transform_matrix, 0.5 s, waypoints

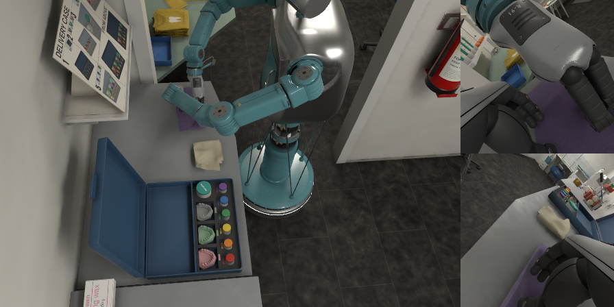R 414 -2 26, 5 0 -100, -8 100 0, 36, tips 15 21 124, 21 72 125, 4 72 126. L 491 4 25, -5 0 -100, -7 100 1, 36, tips 15 -21 124, 21 -72 125, 4 -73 125. Base. Camera 394 1170 1454, -6 -54 -84, -100 6 4
right matrix: -0.995 -0.078 0.054 0.414 -0.078 0.997 0.003 -0.002 -0.054 -0.001 -0.999 0.026; gripper: 0.036; thumb: 0.015 0.021 0.124; index: 0.021 0.072 0.125; middle: 0.004 0.072 0.126
left matrix: -0.996 -0.071 -0.052 0.491 -0.072 0.997 0.005 0.004 0.052 0.008 -0.999 0.025; gripper: 0.036; thumb: 0.015 -0.021 0.124; index: 0.021 -0.072 0.125; middle: 0.004 -0.073 0.125
base: 0.000 0.000 0.000

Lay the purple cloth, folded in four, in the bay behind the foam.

right matrix: -0.996 -0.076 0.054 0.414 -0.076 0.997 0.003 -0.002 -0.054 -0.001 -0.999 0.016; index: 0.021 0.073 0.125
left matrix: -0.996 -0.072 -0.052 0.491 -0.073 0.997 0.004 0.005 0.051 0.008 -0.999 0.016; thumb: 0.015 -0.021 0.125; index: 0.021 -0.073 0.125
